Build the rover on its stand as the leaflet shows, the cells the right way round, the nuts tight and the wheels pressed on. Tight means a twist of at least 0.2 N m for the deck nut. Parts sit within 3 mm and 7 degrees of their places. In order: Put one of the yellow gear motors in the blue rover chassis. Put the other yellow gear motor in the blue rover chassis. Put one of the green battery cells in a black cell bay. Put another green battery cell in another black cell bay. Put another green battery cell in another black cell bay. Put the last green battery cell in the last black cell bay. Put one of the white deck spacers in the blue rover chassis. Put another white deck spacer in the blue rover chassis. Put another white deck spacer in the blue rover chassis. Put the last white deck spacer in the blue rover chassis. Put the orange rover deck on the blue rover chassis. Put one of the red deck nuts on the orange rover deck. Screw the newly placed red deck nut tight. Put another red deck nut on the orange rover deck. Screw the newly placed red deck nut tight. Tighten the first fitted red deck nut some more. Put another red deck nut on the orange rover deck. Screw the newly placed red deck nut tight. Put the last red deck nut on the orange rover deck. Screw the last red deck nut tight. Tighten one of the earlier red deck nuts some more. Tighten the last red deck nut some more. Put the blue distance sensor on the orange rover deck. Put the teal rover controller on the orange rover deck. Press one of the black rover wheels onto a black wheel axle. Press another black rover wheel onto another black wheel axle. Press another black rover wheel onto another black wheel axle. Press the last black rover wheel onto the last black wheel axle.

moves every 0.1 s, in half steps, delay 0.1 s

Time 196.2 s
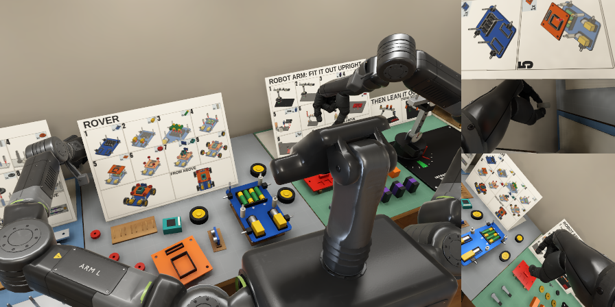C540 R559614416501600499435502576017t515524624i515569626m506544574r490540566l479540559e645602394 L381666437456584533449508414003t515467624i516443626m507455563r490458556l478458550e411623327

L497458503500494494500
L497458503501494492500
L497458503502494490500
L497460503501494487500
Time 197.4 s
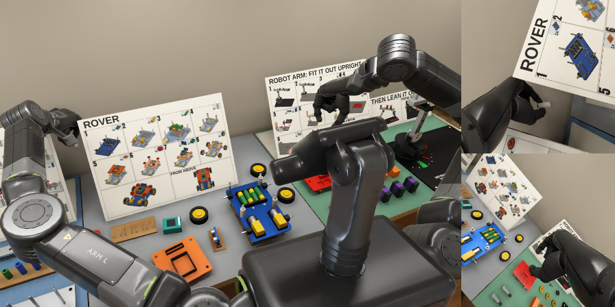C540 R559614416501600499435502576017t515524624i515569626m506544574r490540566l479540559e645603394 L381644439474593527464517408003t515467624i516443626m507455563r490458556l478458550e416614335

L508462486
L508466484497498497500
L508468479
L509470476
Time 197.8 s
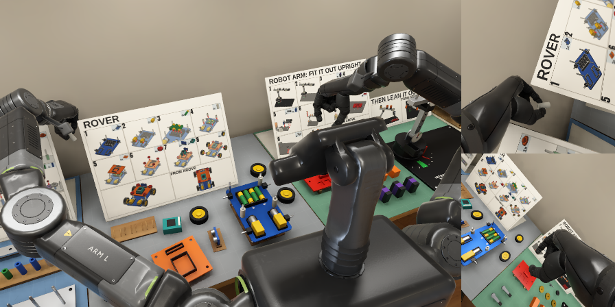C540 R559613416501600499435501576017t515524624i515569626m506544574r490540566l479540559e645603394 L382637437477594526465517408003t515467624i516443626m507455563r490458556l478458550e416611335

L509472471
L507470471499498497500
L508472469
L508472469
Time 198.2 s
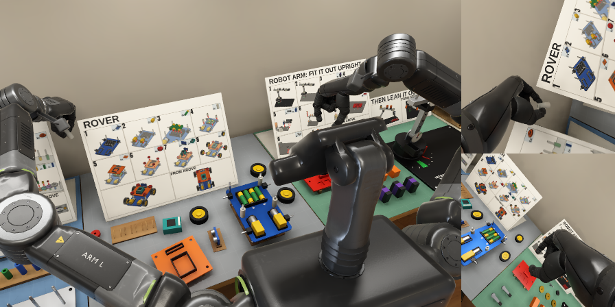C540 R559614416501600499435502576017t515524624i515569626m506544574r490540566l479540559e645603394 L384631432478594525467517407003t515467624i516443626m507455563r490458556l478458550e415609330

L510474468t501490497i501508498r500499500
L510474468
L512476468e495490468
L512476468
